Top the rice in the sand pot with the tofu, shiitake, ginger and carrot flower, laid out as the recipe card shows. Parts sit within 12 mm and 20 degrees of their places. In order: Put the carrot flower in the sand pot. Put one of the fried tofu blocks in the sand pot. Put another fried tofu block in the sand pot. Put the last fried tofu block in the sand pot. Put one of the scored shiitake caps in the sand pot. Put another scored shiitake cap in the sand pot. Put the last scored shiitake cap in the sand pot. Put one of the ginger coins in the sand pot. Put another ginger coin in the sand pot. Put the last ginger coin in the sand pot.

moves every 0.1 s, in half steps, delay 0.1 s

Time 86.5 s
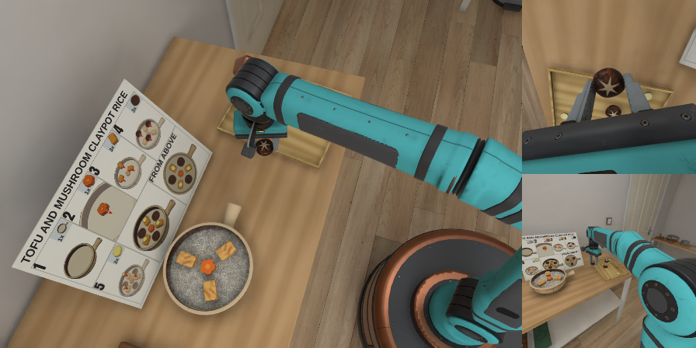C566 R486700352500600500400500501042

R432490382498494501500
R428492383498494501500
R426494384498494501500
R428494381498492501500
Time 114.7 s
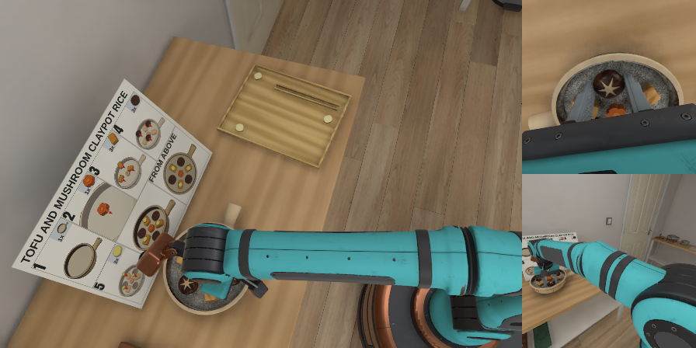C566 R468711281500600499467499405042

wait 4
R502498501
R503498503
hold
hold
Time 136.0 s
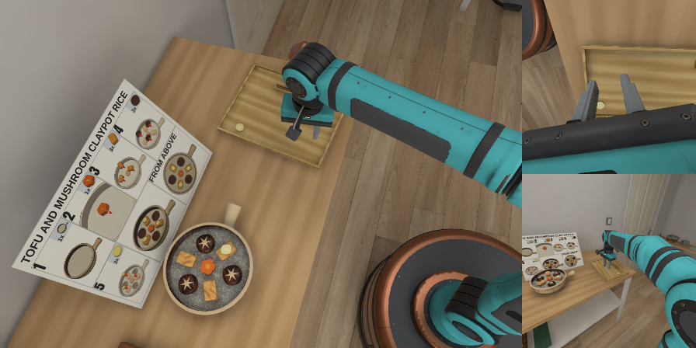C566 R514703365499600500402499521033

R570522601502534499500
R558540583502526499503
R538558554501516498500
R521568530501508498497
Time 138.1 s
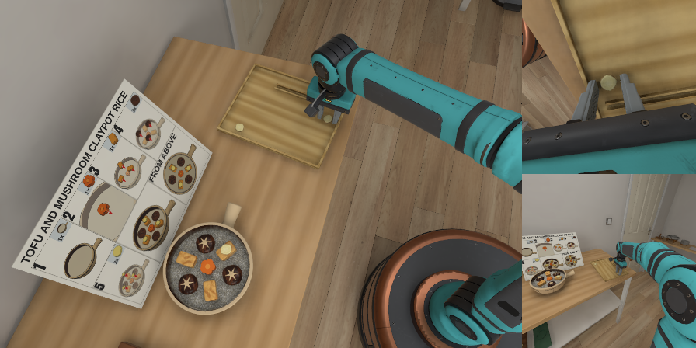C566 R529722386500600500410500543033

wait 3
R501498498
R502500499
R502502499
R502504501
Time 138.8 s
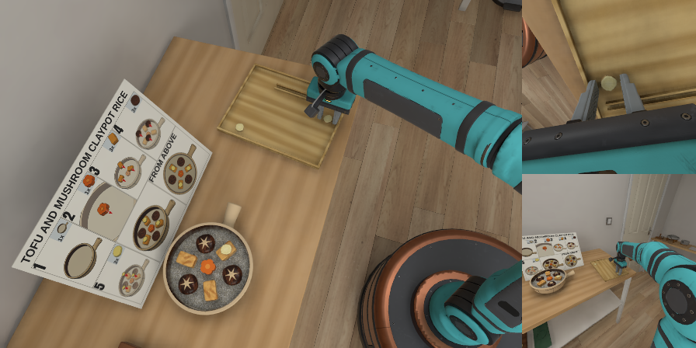C566 R529722385500600500410500543033

R502504501
R504502499
hold
R503500495
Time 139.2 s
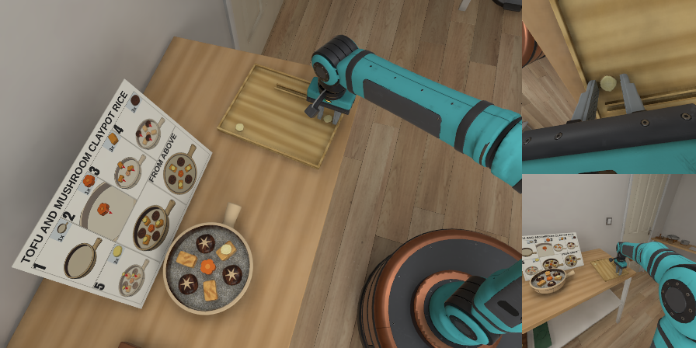C566 R529723386500600500410500543033

hold
R501500498
R501498498
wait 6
R501498498500500500497
hold
hold
hold
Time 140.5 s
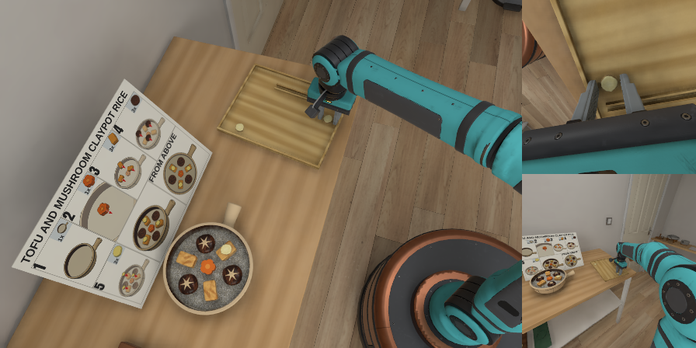C566 R529724386500600500410499543033

hold
R502498499500500500497
hold
R502498499500500500497
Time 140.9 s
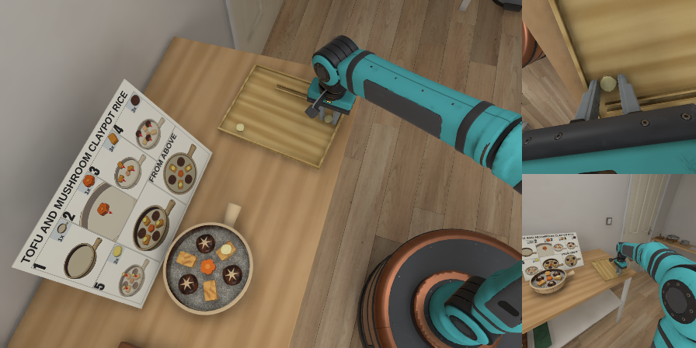C566 R529724386500600500410499543027

hold
R501498498500500500497
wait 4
R501494498
R501492498
R501484498
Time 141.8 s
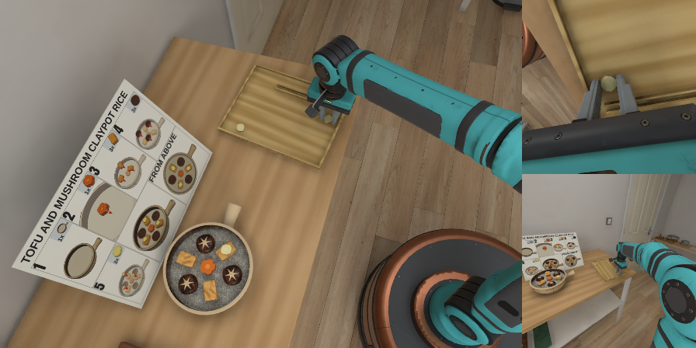C566 R529723386500600500410500543023

R501480498
R501472496
R501464496
R499452496
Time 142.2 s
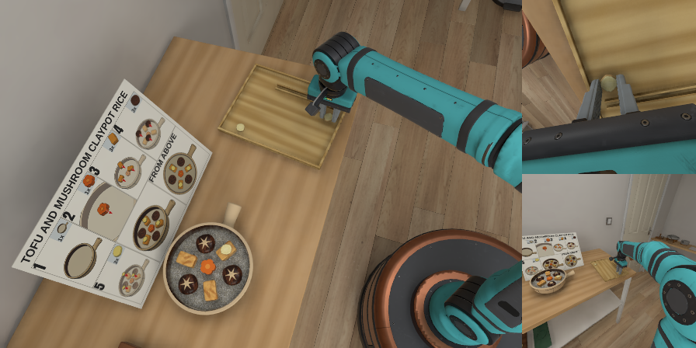C566 R529721386500600500410500543023

R498440494
R494430487
R489424474
R473430447502494501500
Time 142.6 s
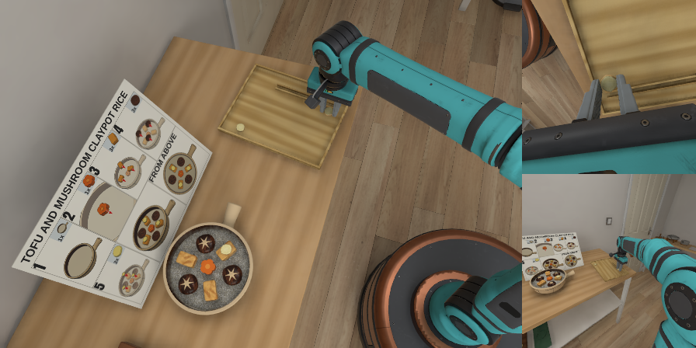C566 R528711385500600500410500543023

R455444421500486500500
R441464398500482500500
R434482388500482500500
R432492388500482500500
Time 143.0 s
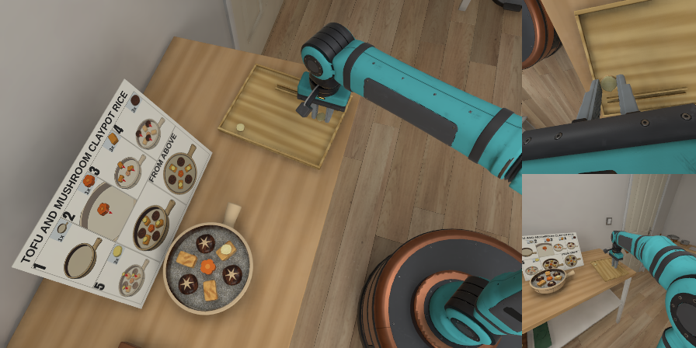C566 R521703373500600501407500536023

R432496390501482502500
R433496392499482502500
R437496391499482502500
R436494389498482501500
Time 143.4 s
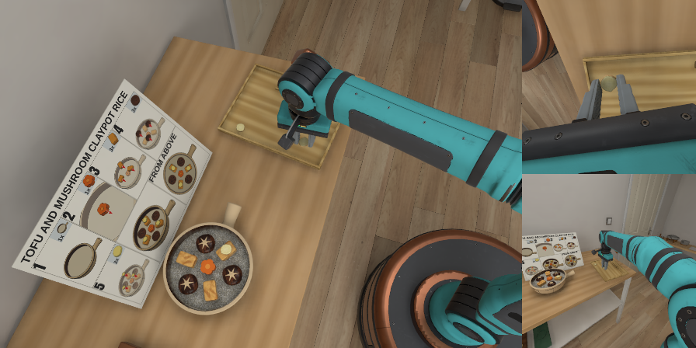C566 R510703355499600501404499527023

R435492387498482501500
R433490386498482501500
R433488386498482501500
R431486386500482500500
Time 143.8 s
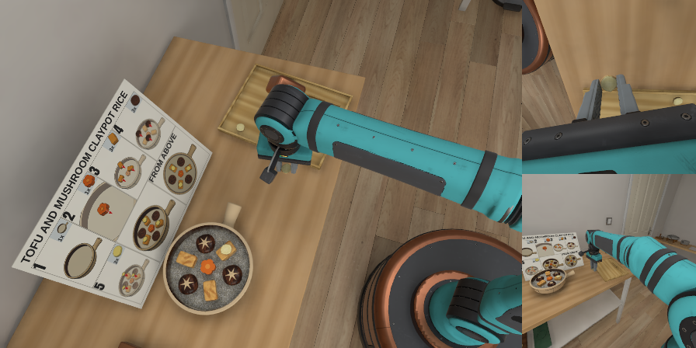C566 R499701338499600501401499517023

R431484386500482500500
R429484385499482502500
R431484384499482502500
R429486387499482502500
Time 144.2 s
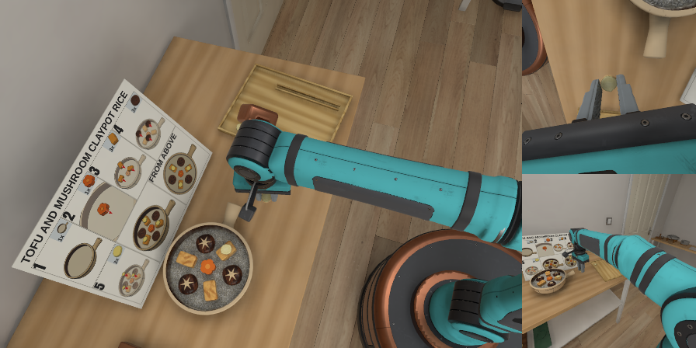C566 R487699320499600501400499507023

R430490389498482501500
R430494389498482501500
R430496389498484501500
R432494388498484501500
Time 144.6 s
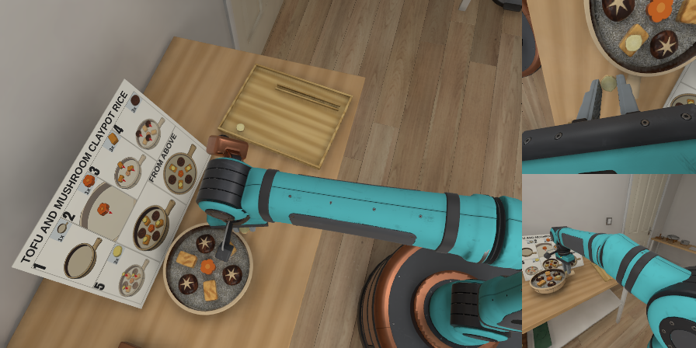C566 R476698302499600501400499497023

R434492388498482501500
R437492393498482501500
R441496400498484501500
R452506416498486501500
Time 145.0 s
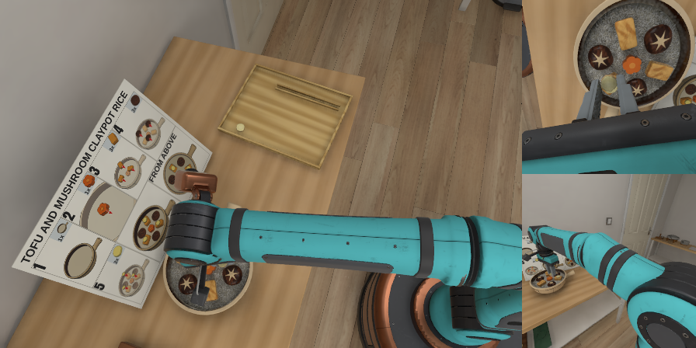C566 R465697284499600501401499487023

R463516434498490501500
R477526455
R488532472
R496532487501498502500
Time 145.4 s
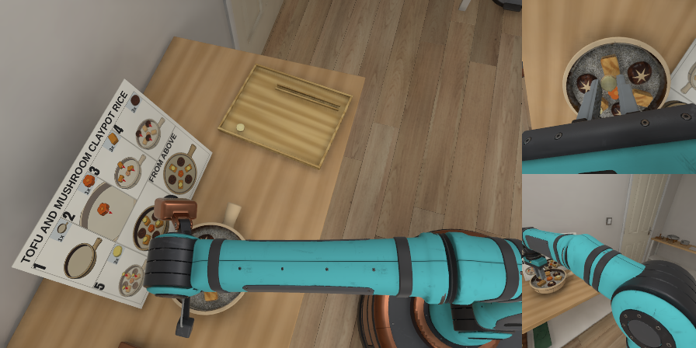C566 R458700274499600500402499482023

R501528496
R501522498
R502516499
R502512499
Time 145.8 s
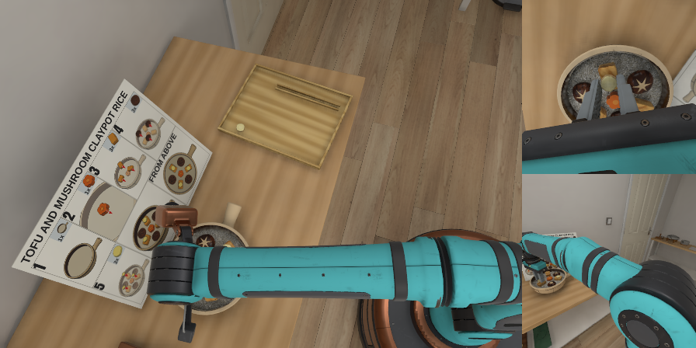C566 R458705273499600501402499481023

R502508499
hold
hold
hold
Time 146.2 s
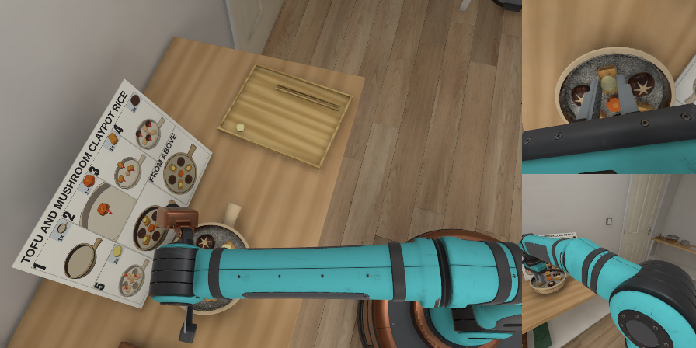C566 R458706272499600501402499481023

hold
hold
R502498501
R501498504
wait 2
R502498501
hold
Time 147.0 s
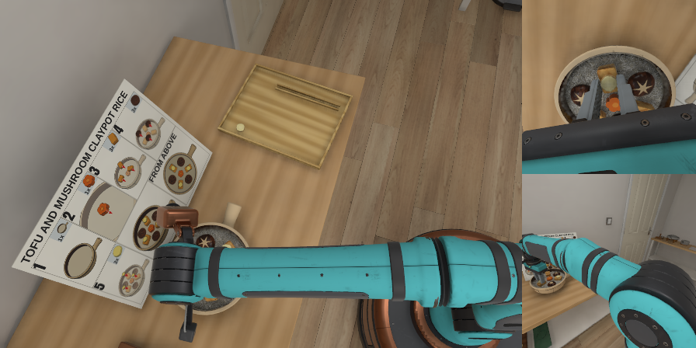C566 R458706273499600501402499481023

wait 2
R502498501
R502500501
R501500504
R501500504
R501500504
R502500501
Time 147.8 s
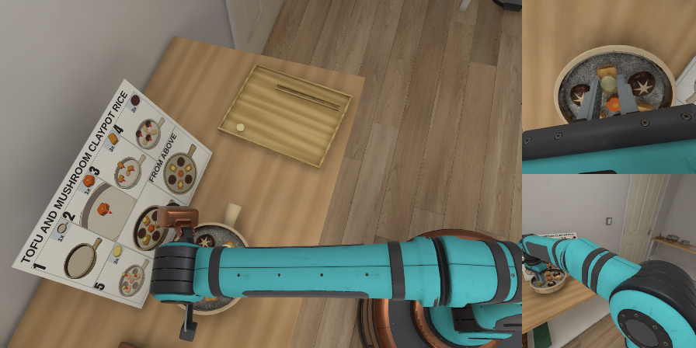C566 R458707273499600501402499481023

R502500499
R502500499
R502502499
R502502501
R502498501
hold
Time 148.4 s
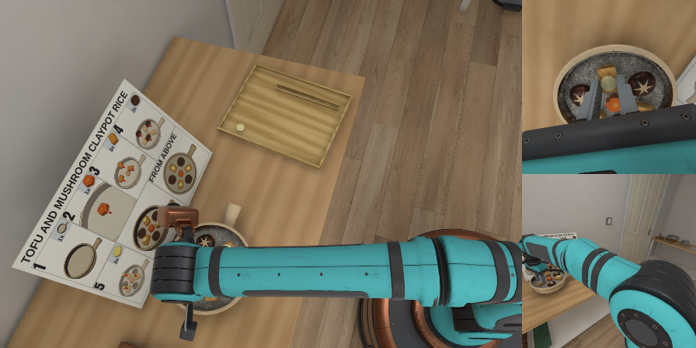C566 R458707273499600500402499481023

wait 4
R502498501500500500508
hold
hold
hold
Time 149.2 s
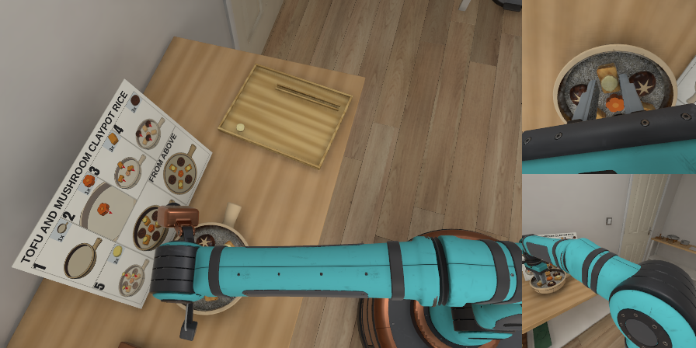C566 R458707273499600500402499481031

R502494499
R502488499
R502478499
R502466499
R502458499
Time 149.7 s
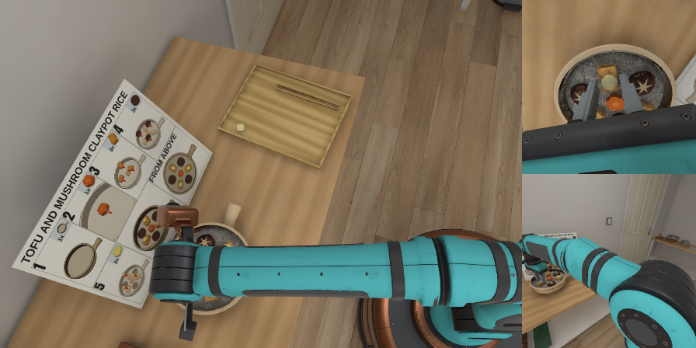C566 R458705273499600500402499481031

R500454500
R500462500
R500476500
hold
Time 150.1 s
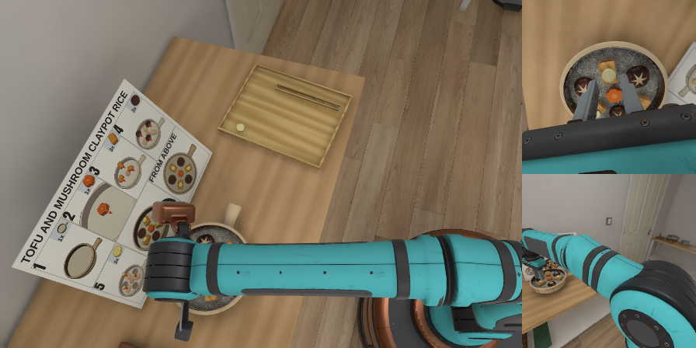C566 R457700273499600500402499481031

hold
hold
R505496519500504500500
R507496542500508500500
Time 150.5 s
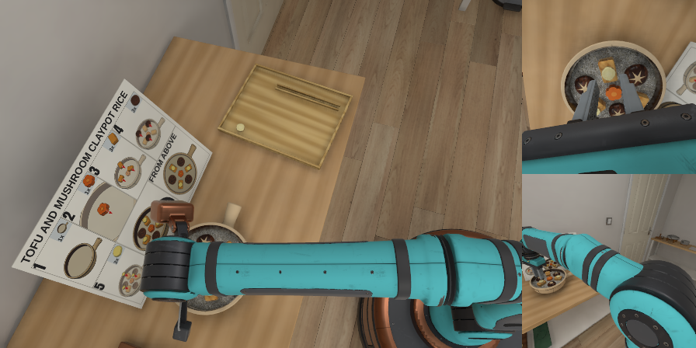C566 R457698273499600500402499481031

R512498572500512500500
R514500594500514500503
R513502615500518500500
R513504629500520500500
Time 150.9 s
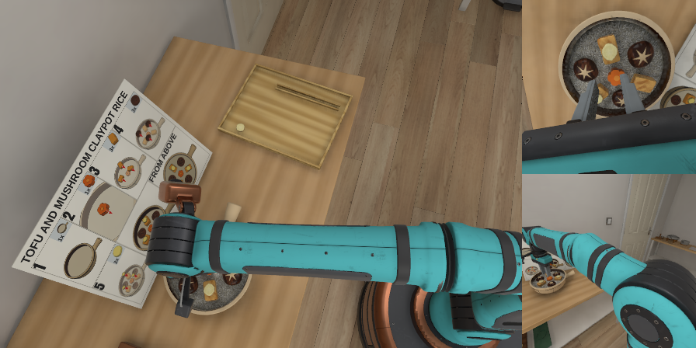C566 R459699284499600500401499487034

R515504635500522500500
R517504636500522500500
R519504634500524500500
R514506633500524500500
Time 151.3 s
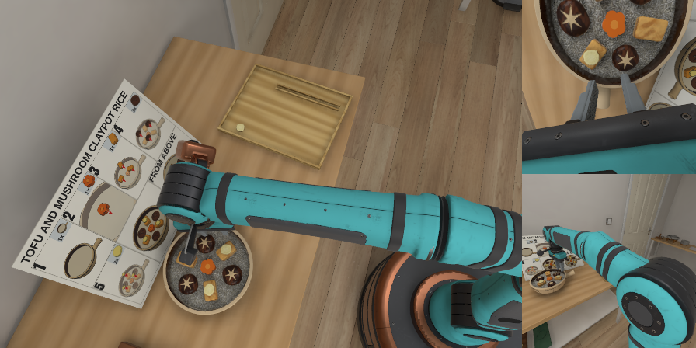C566 R461700306499600500400499499034

R512506634502524499500
R509504637502522499500
R509502637502522499500
R509502637502522499500
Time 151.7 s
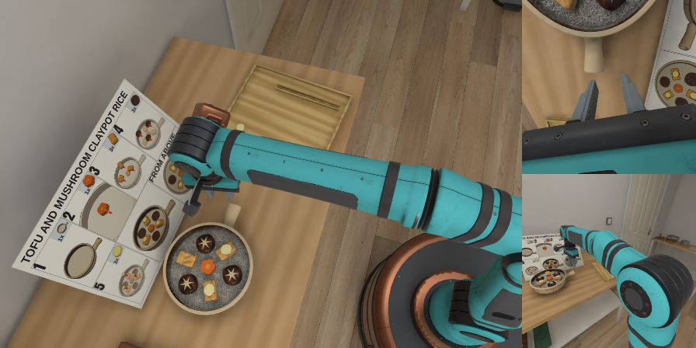C566 R463701327499600500401499513034

R513504636502522499500
R515504637502522499500
R515504637501522502500
R513506636500522500500
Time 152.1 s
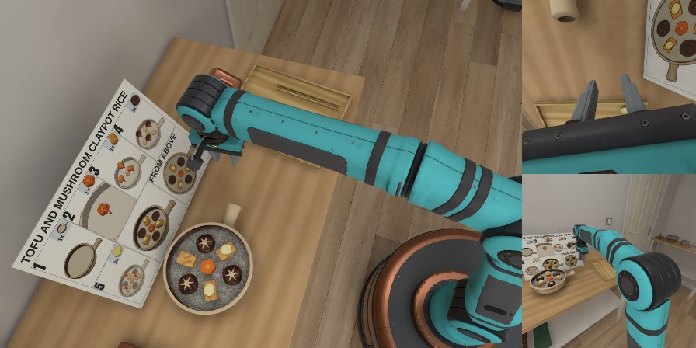C566 R465702349499600500403499525034

R512506634500524500500
R513512629502522499500
R516526616502520499500
R514542596502516499500
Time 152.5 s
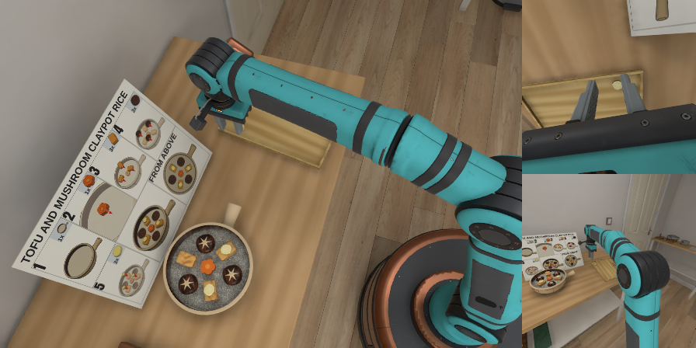C566 R467704373499600499408499538034

R511558563502512499500
R507566533
R505562511
R502552501
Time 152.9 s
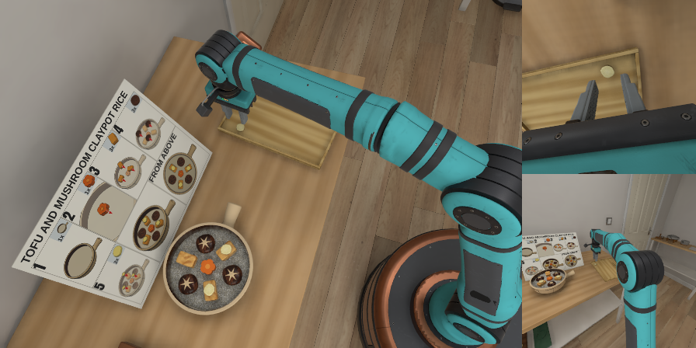C566 R469713382499600500410500543034

R502542499
R501534498
R501524496
R501516496
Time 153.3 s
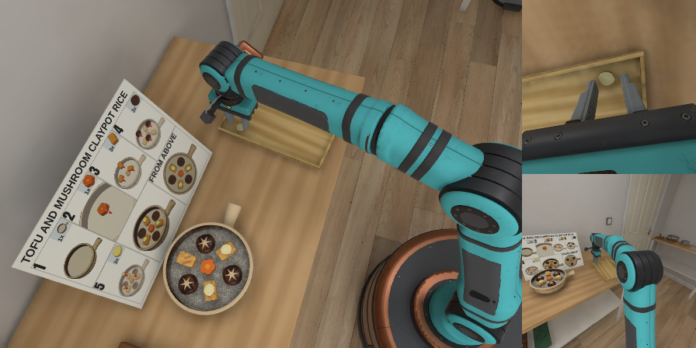C566 R469720382499600500410499543034

hold
R501502498
hold
hold
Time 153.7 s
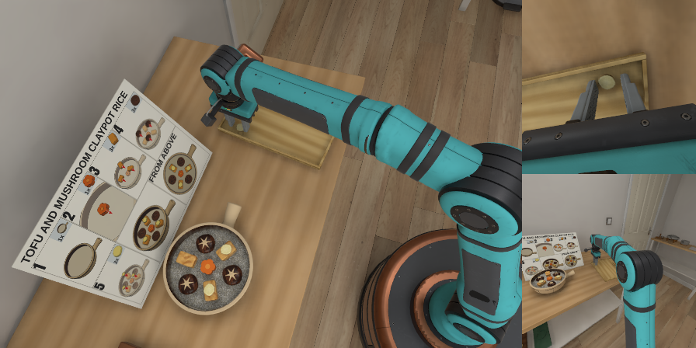C566 R469722382499600500410499543034

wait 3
R501496496
hold
hold
R501498496
R503500495
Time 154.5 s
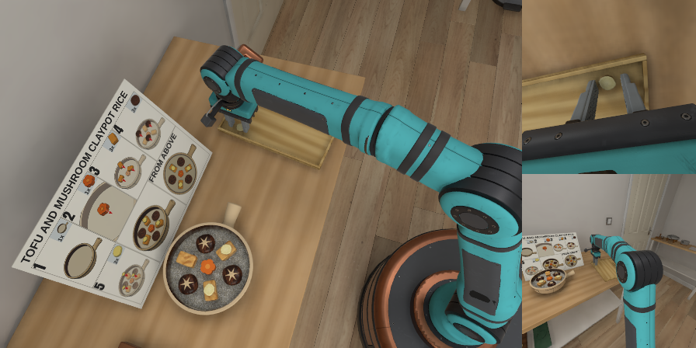C566 R469722381499600500410499543034

R505502495
R505502496
R505502496
hold
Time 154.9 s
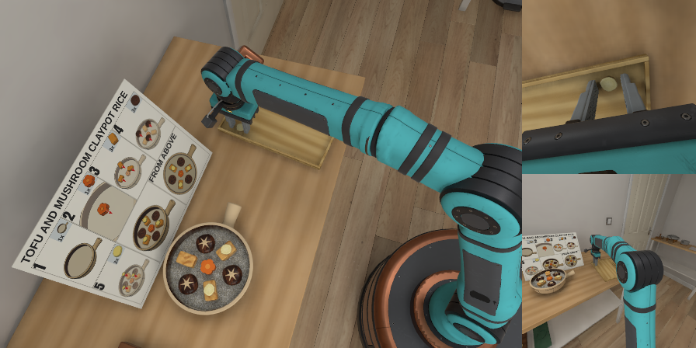C566 R469723381499600500410499543034

R501502498
R501502498
R501502498
hold
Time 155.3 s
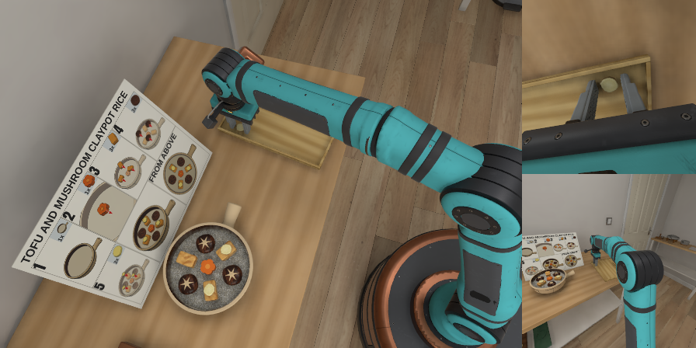C566 R469724381499600500410499543034

R501500498
R501502498
R501496498
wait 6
R501496498500500500497
hold
R501496498500500500497
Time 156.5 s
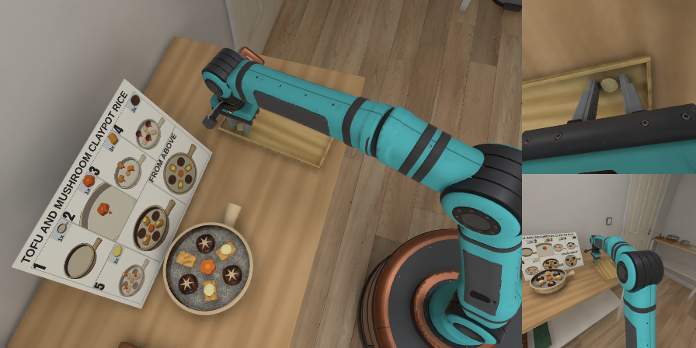C566 R469723381499600500410499543031

hold
R502498499500500500497
hold
R502498499500500500497
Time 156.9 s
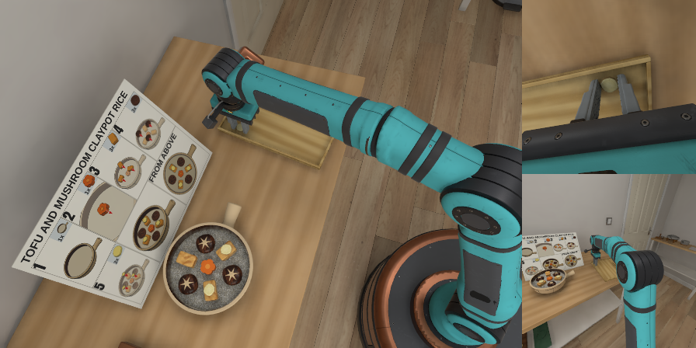C566 R469723381500600500410500543026

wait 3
R499494498
R499492496
R499486496
R501480498
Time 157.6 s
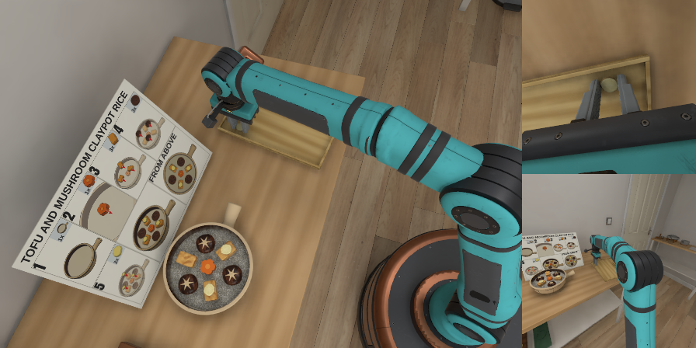C566 R469723381500600500410500543025

R503470497
R503462497
R501450498
R499438498
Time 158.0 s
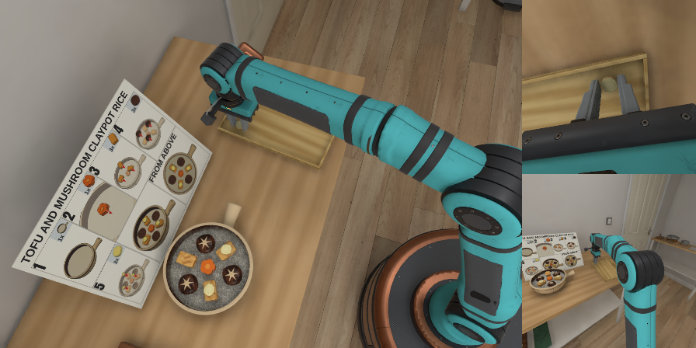C566 R469718381500600500410500543025

R496426487500498500500
R491420467
R481430433500492500500
R473446402501486502500
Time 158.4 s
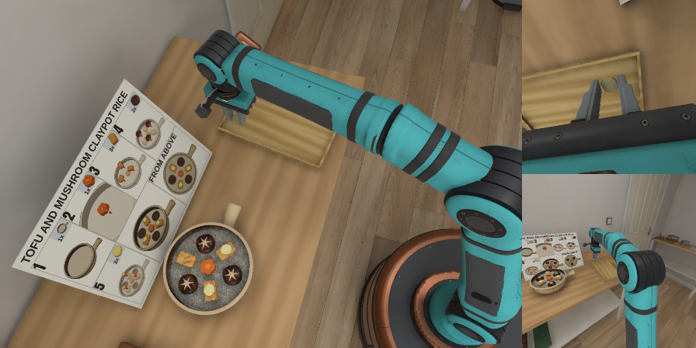C566 R468706377499600500409499542025

R467464382500482500500
R467474374500480500500
R466480370500480500500
R467482368500480500500
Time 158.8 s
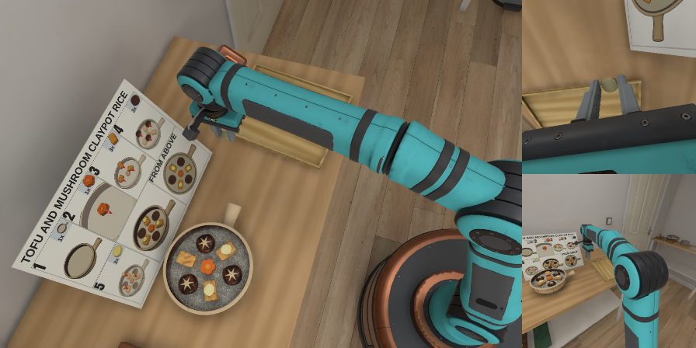C566 R463702361500600500406499533025

R465482367500482500500
R463480367498482501500
R463484367498482501500
R465488367498482501500
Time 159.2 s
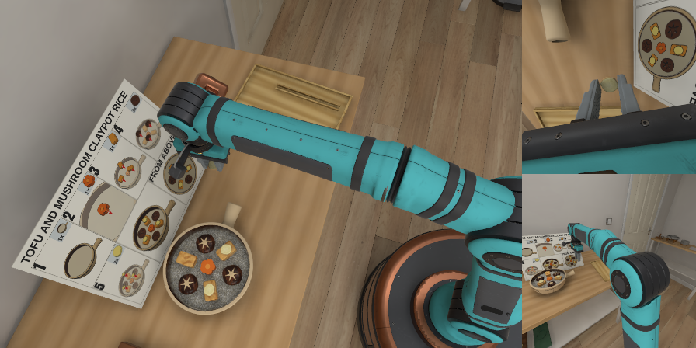C566 R457699340500600501403499523025

R467490366498482501500
R469490365499482502500
R471490365501482502500
R471490367500482500500
